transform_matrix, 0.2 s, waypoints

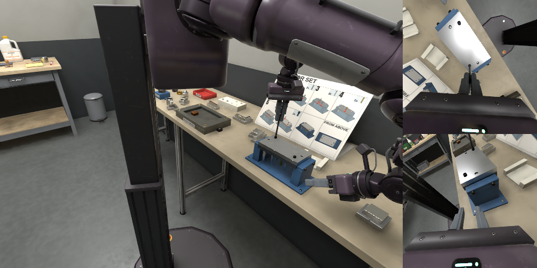R 407 -166 67, -40 72 -57, 92 28 -28, 26. L 381 51 188, 0 0 -100, -96 27 0, 5. Base. Camera -7 -592 510, 13 86 -49, 99 -15 1
right matrix: 0.043 0.917 -0.396 0.407 0.633 0.281 0.721 -0.166 0.773 -0.282 -0.569 0.067; gripper: 0.026
left matrix: -0.268 -0.963 -0.002 0.381 -0.963 0.268 -0.001 0.051 0.002 0.002 -1.000 0.188; gripper: 0.005
base: 0.000 0.000 0.000

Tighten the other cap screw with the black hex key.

right matrix: 0.043 0.917 -0.395 0.407 0.633 0.281 0.721 -0.166 0.773 -0.281 -0.569 0.068
left matrix: -0.657 -0.754 -0.004 0.381 -0.754 0.657 0.001 0.050 0.002 0.003 -1.000 0.187; gripper: 0.004
